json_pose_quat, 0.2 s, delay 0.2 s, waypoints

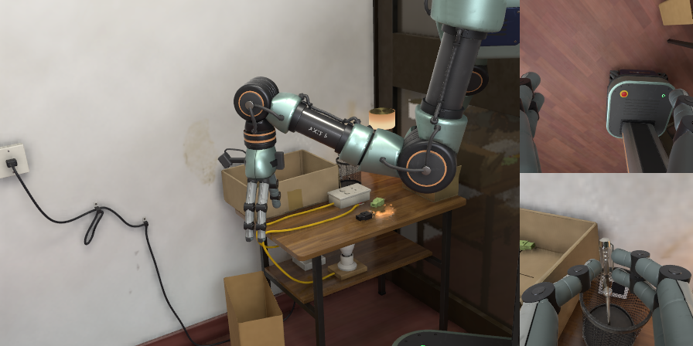R 418 -583 126, 85 -49 -21, -47 -87 13, 10, tips 0 -14 145, 12 13 146, -12 13 146. L 433 237 281, 0 0 -100, 0 -100 0, 126, tips 0 75 145, 12 -74 147, -12 -74 147. Camera 101 1259 781, 29 -89 -36, -96 -28 -8
{"right": {"position": [0.418, -0.583, 0.126], "rotation": [0.206, 0.762, -0.150, 0.596], "gripper": 0.010, "thumb": [0.000, -0.014, 0.145], "index": [0.012, 0.013, 0.146], "middle": [-0.012, 0.013, 0.146]}, "left": {"position": [0.433, 0.237, 0.281], "rotation": [0.001, -1.000, 0.000, -0.001], "gripper": 0.126, "thumb": [0.000, 0.075, 0.145], "index": [0.012, -0.074, 0.147], "middle": [-0.012, -0.074, 0.147]}}

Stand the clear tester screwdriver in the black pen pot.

{"right": {"position": [0.417, -0.582, 0.114], "rotation": [0.203, 0.762, -0.152, 0.596], "gripper": 0.000, "thumb": [0.000, -0.013, 0.145], "index": [0.012, 0.012, 0.146], "middle": [-0.012, 0.012, 0.146]}, "left": {"rotation": [0.000, -1.000, 0.000, -0.001]}}
